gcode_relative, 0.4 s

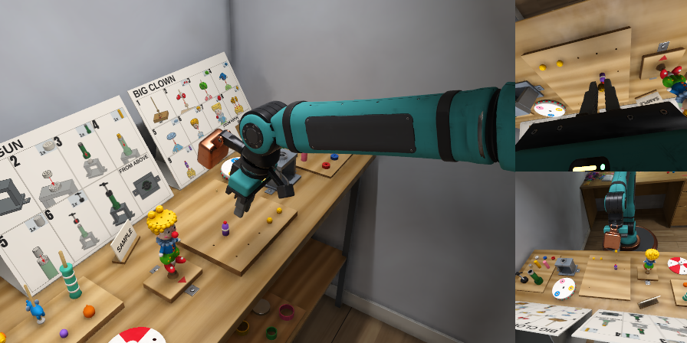R 613 105 100, 29 8 -96, -29 96 -1, 13. Camera 50 528 645, 65 -54 -54, -64 -77 -1

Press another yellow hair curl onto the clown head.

G91 G1 X7.9 Y77.9 Z52.7 A-0.2 B0.0 C4.9 S9.4
